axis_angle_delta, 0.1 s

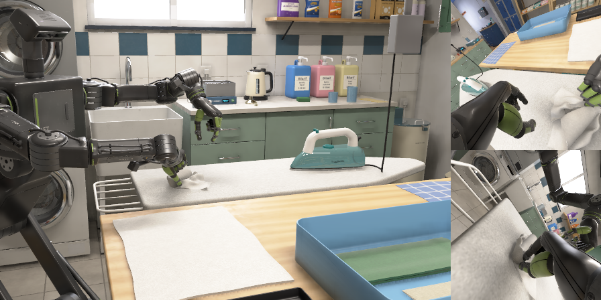R 502 106 25, 10 47 -88, -65 70 30, 0, tips 14 38 125, 17 51 126, 6 45 63, -10 43 56, -22 42 51. L 517 266 135, -1 -20 -98, -100 0 1, 22, tips 15 -21 124, 15 -72 125, 6 -44 74, -10 -40 66, -22 -39 59. Camera 1248 -1046 462, -44 87 -24, 89 45 1

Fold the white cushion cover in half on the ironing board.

right position: 0.0 0.0 0.0; thumb: 0.3 2.5 -1.0; index: 0.4 -2.2 -1.0; middle: 0.0 -0.1 0.1; ring: 0.0 0.0 0.0; little: 0.1 -0.1 0.0
left position: 0.0 -0.2 -0.1; rotation: -0.25 0.04 0.97 1.6; thumb: 0.0 0.0 0.0; index: 0.0 0.0 0.0; middle: 0.0 0.0 0.0; little: 0.0 0.0 0.0
